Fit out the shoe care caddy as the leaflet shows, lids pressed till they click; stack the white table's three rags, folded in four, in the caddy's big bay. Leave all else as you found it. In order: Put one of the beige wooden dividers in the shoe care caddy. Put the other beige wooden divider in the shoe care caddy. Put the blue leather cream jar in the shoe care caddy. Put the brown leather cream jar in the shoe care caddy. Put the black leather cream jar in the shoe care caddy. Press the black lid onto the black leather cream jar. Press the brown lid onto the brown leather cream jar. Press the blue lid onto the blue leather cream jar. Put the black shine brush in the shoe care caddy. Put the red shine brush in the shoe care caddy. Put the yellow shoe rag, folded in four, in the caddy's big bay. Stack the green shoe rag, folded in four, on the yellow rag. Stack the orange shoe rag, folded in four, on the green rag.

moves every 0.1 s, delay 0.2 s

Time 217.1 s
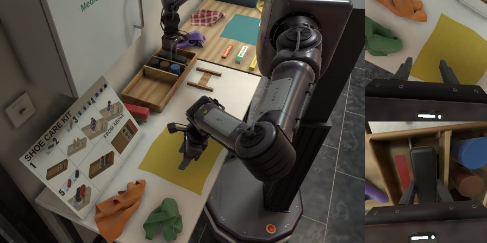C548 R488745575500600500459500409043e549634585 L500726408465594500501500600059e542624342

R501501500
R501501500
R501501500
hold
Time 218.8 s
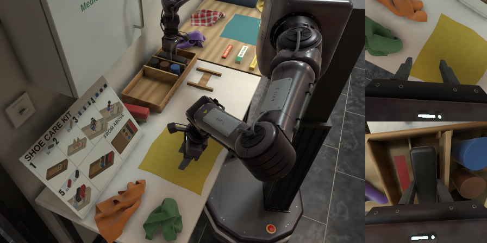C548 R488746575500600500459500409043e549634585 L500726408465594500501500600059e542624342

hold
hold
hold
hold
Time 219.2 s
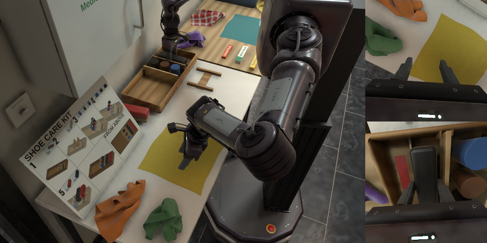C548 R488746575500600500459500409047e549634585 L500726408465594500501500600059e542624342

hold
hold
R501498500
R501497500
R501493500
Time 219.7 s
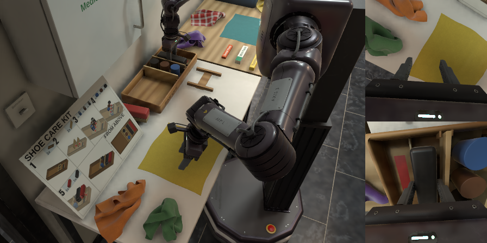C548 R488746575500600500459500409047e549634585 L500726408465594500501500600059e542624342

R501488499
R501483499
R501480497500500501505
R500479492500499502500
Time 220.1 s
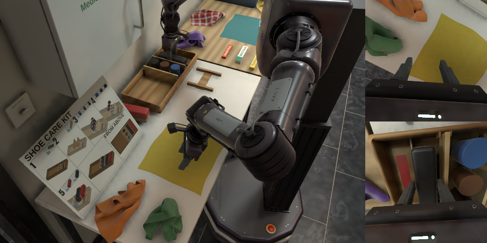C548 R488744575500600500458500409047e550633586 L500726408465594500501500600059e542624342

R499480486501499503506
R497484476503499506500
R494489466504498509511
R494493462504497511500
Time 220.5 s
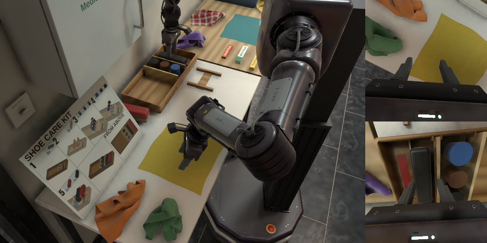C548 R488735572497600501459500409047e553629588 L500726408465594500501500600059e542624342

R493494460504497512500e495501497
R493496459504497511500e489502494
R492497458504497510500
R491498458503497509500
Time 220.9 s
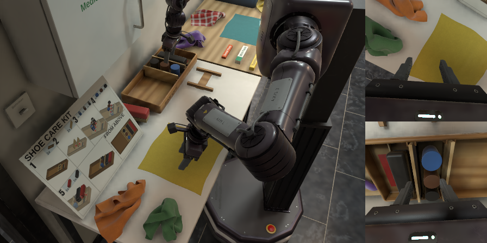C548 R485731556481598507463499407058e553629588 L500726408465594500501500600059e542624342

R490499458503498508505
R490500459503498508500
R490499459502497508500e477509480
R491499458502497508500e476509478
